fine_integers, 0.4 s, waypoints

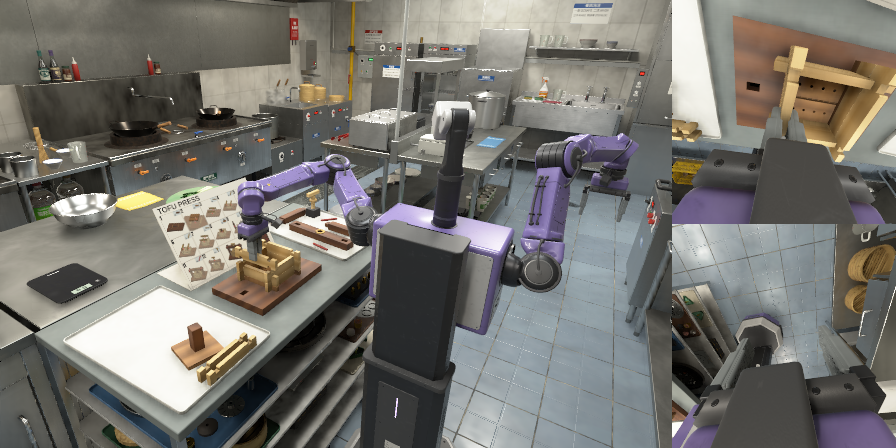R 528 -363 298, 0 0 -100, 0 -100 0, 94. L -64 569 137, 0 -1 -100, 100 0 0, 11. Base. Camera -963 -268 805, 78 46 -42, 52 -86 2
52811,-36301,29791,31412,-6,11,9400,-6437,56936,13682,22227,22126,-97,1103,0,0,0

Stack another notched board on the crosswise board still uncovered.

52814,-36313,29781,31415,-6,10,9400,-6301,56943,13317,22239,22116,-129,30,9,0,1
